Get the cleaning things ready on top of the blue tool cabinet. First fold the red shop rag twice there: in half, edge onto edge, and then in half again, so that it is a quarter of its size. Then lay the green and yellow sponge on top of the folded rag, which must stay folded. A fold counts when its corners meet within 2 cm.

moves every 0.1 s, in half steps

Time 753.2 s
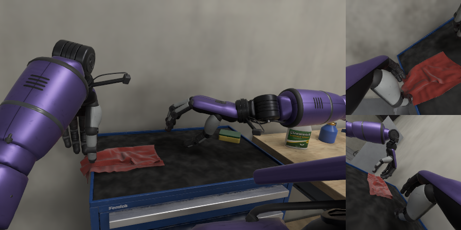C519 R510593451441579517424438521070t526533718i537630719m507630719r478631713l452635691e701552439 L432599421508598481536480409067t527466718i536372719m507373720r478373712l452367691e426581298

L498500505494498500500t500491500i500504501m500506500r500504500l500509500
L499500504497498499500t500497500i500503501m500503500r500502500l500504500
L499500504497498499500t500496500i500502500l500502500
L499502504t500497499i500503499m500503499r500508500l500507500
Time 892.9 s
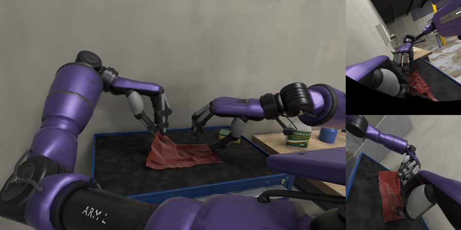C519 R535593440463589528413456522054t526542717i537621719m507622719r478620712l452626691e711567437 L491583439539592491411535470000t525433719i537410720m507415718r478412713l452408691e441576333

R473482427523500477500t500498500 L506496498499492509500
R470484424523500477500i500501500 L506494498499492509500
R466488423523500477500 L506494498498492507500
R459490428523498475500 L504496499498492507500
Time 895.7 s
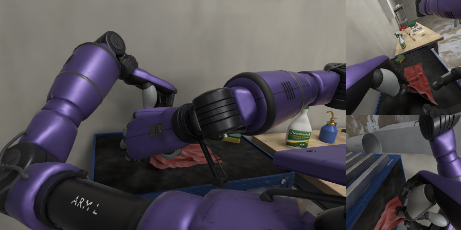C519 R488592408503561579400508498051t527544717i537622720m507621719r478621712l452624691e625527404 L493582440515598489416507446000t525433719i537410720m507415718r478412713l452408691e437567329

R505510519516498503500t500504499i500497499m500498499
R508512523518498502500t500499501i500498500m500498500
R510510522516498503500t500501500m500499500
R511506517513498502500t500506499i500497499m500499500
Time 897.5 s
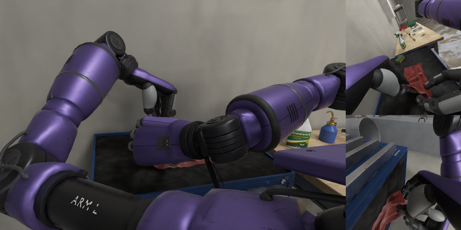C519 R491594416500547588400506497034t527551718i537610720m507613719r478615712l452616691e627528407 L493582440515598489416507446000t525433719i537410720m507415718r478412713l452408691e437567329

Rt500504500i500494500m500496500r500496500l500495500
Rt499504500i500494500m500496500r500496500l500495500
Rt499504500i500494500m500496500r500495500l500495500
Rt500504500i500494499m500496500r500495500l500495500
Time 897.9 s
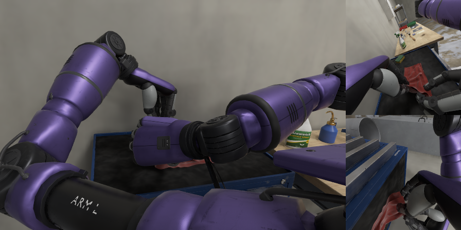C519 R491594416500547588400505497023t526556718i537602720m507608719r478609713l452610691e627528407 L493582440515598489416507446000t525433719i537410720m507415718r478412713l452408691e437567329

Rt500504500i500494499m500496500r500495500l500495500
Rt500504500i500495500m500496500r500495500l500495500
Rt500504500m500496500r500495500l500495500
Rt500504500i500496500m500496500r500495500l500495500
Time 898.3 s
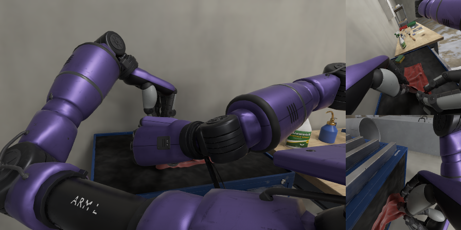C519 R491594416500547588400505497013t526561718i537597720m507603719r478603713l452604691e627528407 L493582440515598489416507446000t525433719i537410720m507415718r478412713l452408691e437567329

Rt500504500i500495500m500496500r500495500l500495500
Rt500504500i500495500m500496500r500495500l500495500
Rt500504500i500495500m500496500r500495500l500495500
Rt500505500i500494500m500496500r500495500l500495500
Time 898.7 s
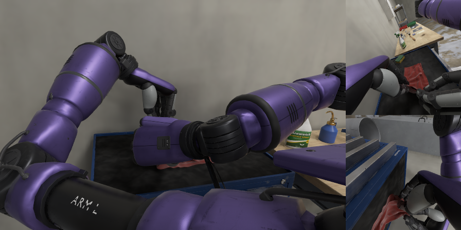C519 R491594416500547588400505497003t527565718i537591720m507598719r478596713l452597691e627528407 L493582440515598489416507446000t525433719i537410720m507415718r478412713l452408691e437567329

Rt500505500m500495500r500495500l500494500
Rt500506500m500495500r500495500
Rt500507499m500495500r500495500
Rt500503499m500495500r500496500
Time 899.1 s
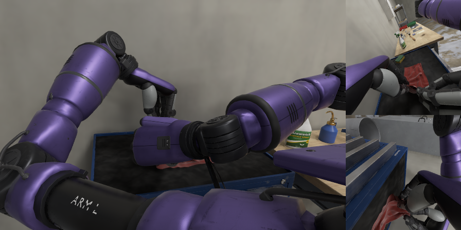C519 R491594416500547588400505497000t526567719i537591721m507592719r478590713l452592691e627528407 L493582440515598489416507446000t525433719i537410720m507415718r478412713l452408691e437567329

Rm500495500l500499500
Rt500506498i500495498m500501500
Rt501509498m500502500
hold
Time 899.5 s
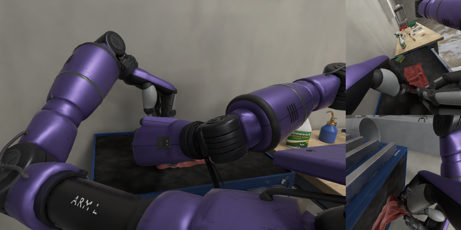C519 R491594416500547588400505497000t526565719i537588720m507591719r478588713l452591691e627528407 L493582440515598489416507446000t525433719i537410720m507415718r478412713l452408691e437567329

hold
Ri499497499
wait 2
R506490500498500505500 L504496501503502501500
R511478502493500509500 L508496504506502504500
R517468506488500513500 L513494506507504508500
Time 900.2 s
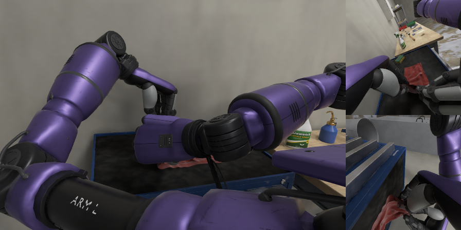C519 R492593416498549587400502497000t525566719i537589720m507591719r478588713l452591691e630527409 L493582441514599491416507447000t525433719i537410720m507415718r478412713l452408691e437567329

R518464508485500516500 L517492506508504510500
R521466510483500519500 L515492507510504509500
R521470511483500519500 L514494508510504509500
R524476513483498517500e559532545 L514494508510506509500
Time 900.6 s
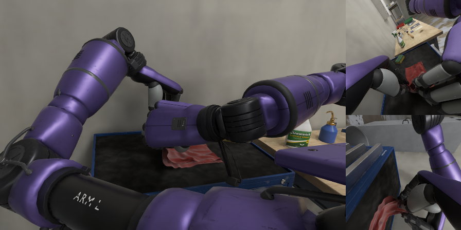C519 R495587417491557582401490496000t525566719i537589720m507591719r478588713l452591691e641528417 L496582443507600496414504450000t525433719i537410720m507415718r478412713l452408691e437566331

R526478514482498515500e566534546 L514494508510506509500
R530478519482496515500e567536544 L515492507509504507500
R530482517483496512500e568536541 L515494505509504507500
R523484517485498512500e561520533 L511492507508504505500
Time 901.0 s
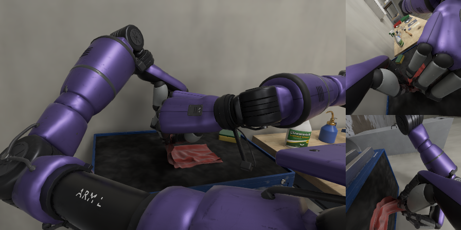C519 R500582420480567572403476495000t525566719i537589720m507591719r478588713l452591691e655533426 L498581446499600504412501453000t525433719i537410720m507415718r478412713l452408691e438565332

R519492512488498509500e549506525 L510496503508504504500
R514494510492498507500e538492516 L507498502505502502500
R511496507493500505500e528492511 L504498501503502503500
R508492504e517492506 L504494499
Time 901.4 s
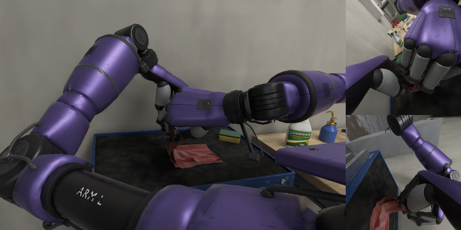C519 R503581423474570566405469495000t525566719i537589720m507592719r478588713l452591691e663531429 L499580448496600508411500455000t525433719i537410720m507415718r478412713l452408691e438565333

hold
hold
hold
hold
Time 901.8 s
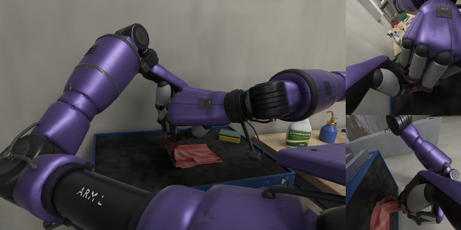C519 R504581423475571566405470496000t525566719i537589720m507592719r478588713l452591691e663530429 L500580447496600508411500455000t525433719i537410720m507415718r478412713l452408691e438565333

hold
L501496497
hold
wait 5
R501500496 L502498499
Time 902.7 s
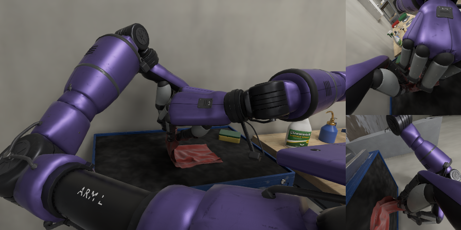C519 R504581423475571566405470496000t525566719i537589720m507592719r478588713l452591691e663530429 L500580447496600508410500455000t525433719i537410720m507415718r478412713l452408691e438565333

R502500493
R502500493
R502498493 L500496500
R502500493
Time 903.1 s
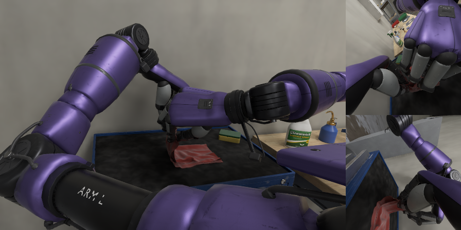C519 R504582422475571566405470496000t525566719i537589720m507592719r478588713l452591691e663530429 L500580448496600508410500455000t525433719i537410720m507415718r478412713l452408691e439565333

R503500490 L500498500
hold
R502498493 L500498500
hold
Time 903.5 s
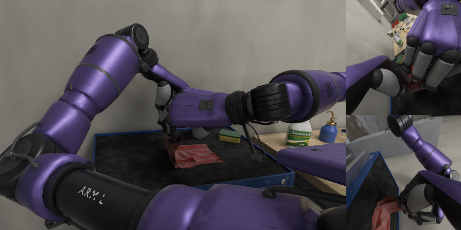C519 R504582421475571566405470496000t525566719i537589720m507592719r478588713l452591691e663530429 L500580448496600508410500455000t525433719i537410720m507415718r478412713l452408691e439565334

hold
hold
R501498496
R502498495 L502496499
R502500495 L501498502
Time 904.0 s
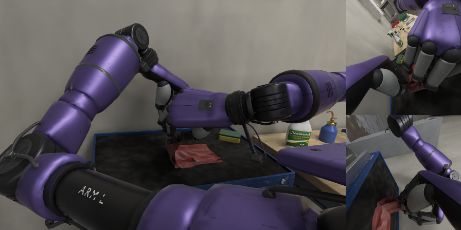C519 R504582421475571566405470496000t525566719i537589720m507592719r478588713l452591691e663530429 L500580449496600508410500455000t525433719i537410720m507415718r478412713l452408691e439565334

R502500495 L501498502
L500498500
R500498494 L500496500
L500496500
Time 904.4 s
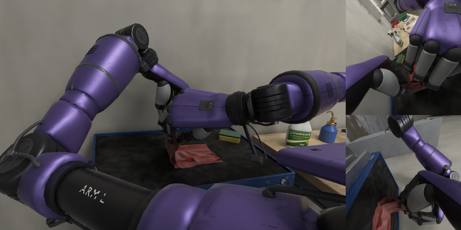C519 R504582420475571566405470496000t525566719i537589720m507592719r478588713l452591691e662530429 L499580449496600508410500455000t525433719i537410720m507415718r478412713l452408691e439564334

hold
hold
hold
R513492500499498503500 L511492502501500502500
R522486503497498503500 L523488504499500504500
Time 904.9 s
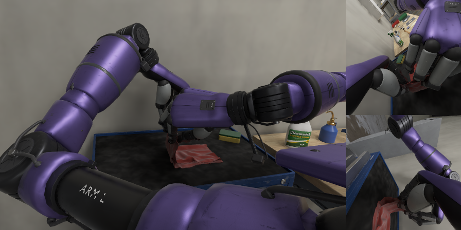C519 R505581421474571566405469496000t525566719i537589720m507592719r478588713l452591691e664530430 L500580450496600508411499455000t525433719i537410720m507415718r478412713l452408691e440564335

R535482509495498504500 L538486510496500508500
R543482512495498504500 L545486511495500510500
R543486514492498503500 L547488513495500510500
R543490514492498503500e561520520 L549490512498500511500
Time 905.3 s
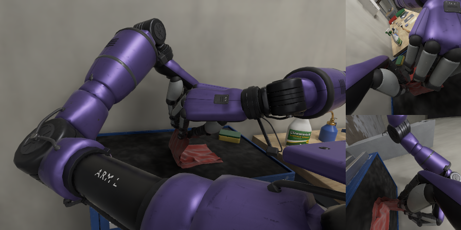C519 R514578424470572562406465495000t525566719i537589720m507592719r478588713l452591691e674530433 L509578452489599503411491455000t525433719i537410720m507415718r478412713l452408691e445560343

R545494513491498505500e563530520 L549496512497500510500
R545498513491500505500e564532519 L547500513495498510500e542482551
R546506515491500505500 L547510513495498510500
R544506516491500505500 L546508515497500510500
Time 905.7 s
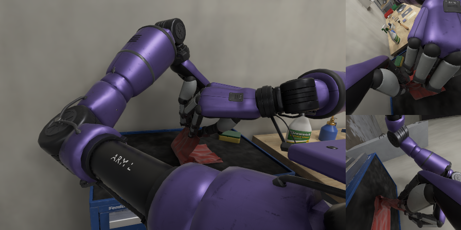C519 R523579427465574557408460496000t525566719i537589720m507592719r478588713l452591691e688535437 L518579455480598499413482455000t525433719i537410720m507415718r478412713l452408691e452555351

R545512511489498506500 L545512511496500508500
R545512511489498506500 L542516510497498510500
R543518514489498506500 L541520513495498510500
R541520513489498506500 L542524510495498510500
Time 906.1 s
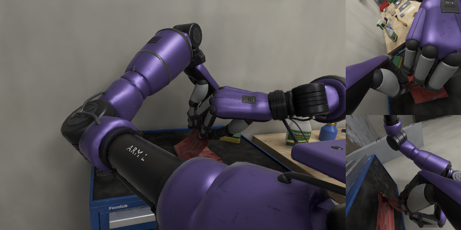C519 R532582429460576551411455497000t525566719i537589720m507592719r478588713l452591691e703542439 L527583458473596493415473455000t525433719i537410720m507415718r478412713l452408691e460553359

R538524512489498506500 L538526510495500510500
R536528510491498505500 L535530509495500510500
R531532510491500505500 L531532508497498510500
R529534509491500505500 L526536507497498510500
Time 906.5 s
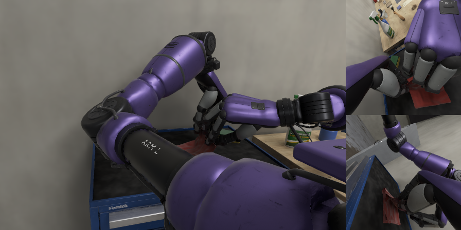C519 R539588432455577545413450499000t525566719i537589720m507592719r478588713l452591691e715551439 L533590460466593488418464455000t525433719i537410720m507415718r478412713l452408691e468553365

R524530506493500505500 L521530505498500507500
R518524502495498504500 L516524503498500505500
R511518500 L511516500
R506512500498500501500 L506512500501500502500
